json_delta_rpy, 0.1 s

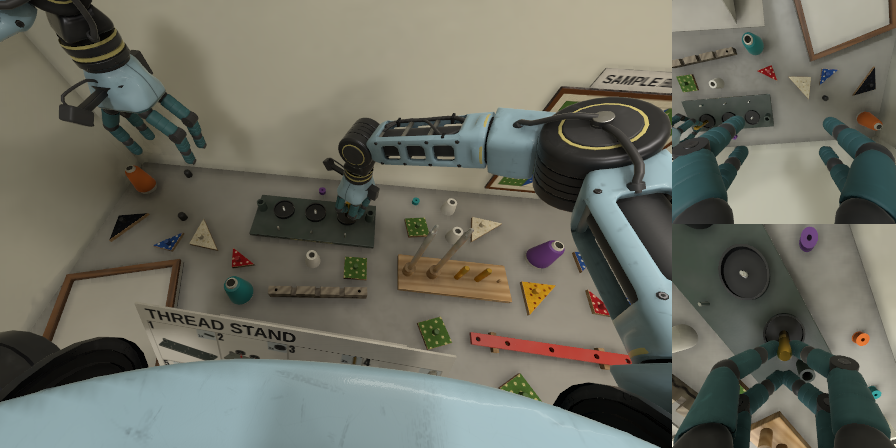R 497 -7 68, 3 1 -100, 84 -55 2, 6, tips 19 -11 130, 19 12 131, -19 4 130, -19 -6 130. L 434 317 313, 0 -1 -100, 13 99 -1, 80, tips 18 48 131, 19 -48 131, -19 -49 131, -19 48 131. Base. Head 5 59. Camera 120 7 619, 51 4 -86, 9 -100 0

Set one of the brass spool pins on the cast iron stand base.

{"right": {"position": {"x": -1.2, "y": 1.7, "z": 0.0}, "rotation": {"roll": 0.0, "pitch": 0.0, "yaw": -3.9}, "grip": 0.00}}
